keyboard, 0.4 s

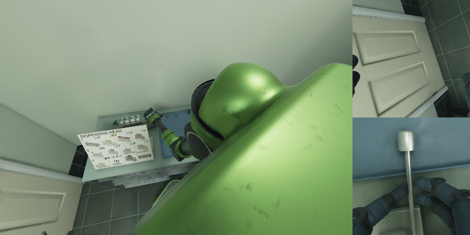R -191 894 548, 1 100 -7, 20 -7 -98, 11, tips 0 -14 145, 12 13 146, -12 13 146. L -570 809 -163, -65 71 28, 65 71 -27, 126, tips 0 75 145, 12 -74 147, -12 -74 147. Base. Head -52 55. Camera 919, 0 82 57, 100 0 0

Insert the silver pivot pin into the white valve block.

R> x10 thumb 0 6 0 index 0 -6 0 middle 0 -7 0
